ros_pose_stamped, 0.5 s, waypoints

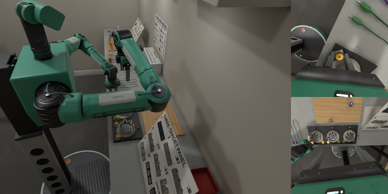R 423 31 367, 0 0 -100, 0 -100 0, 110. L 394 323 18, 0 0 -100, 98 18 0, 32. Base. Camera 215 -825 900, 29 73 -62, 94 -34 3
right_pose: {position: {x: 0.4230, y: 0.0310, z: 0.3674}, orientation: {x: 1.000, y: 0.000, z: -0.001, w: 0.001}}
right_gripper: {position: 0.1100}
left_pose: {position: {x: 0.3936, y: 0.3231, z: 0.0183}, orientation: {x: 0.641, y: 0.768, z: -0.001, w: 0.002}}
left_gripper: {position: 0.0321}
base: {forward: 0.0000, left: 0.0000, turn_left: 0.000}

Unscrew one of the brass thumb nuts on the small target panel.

right_pose: {position: {x: 0.4229, y: 0.0308, z: 0.3676}, orientation: {x: 1.000, y: 0.000, z: 0.000, w: 0.000}}
left_pose: {position: {x: 0.3922, y: 0.3230, z: 0.0183}, orientation: {x: 0.930, y: 0.367, z: -0.002, w: 0.000}}
base: {forward: 0.0000, left: 0.0001, turn_left: 0.000}
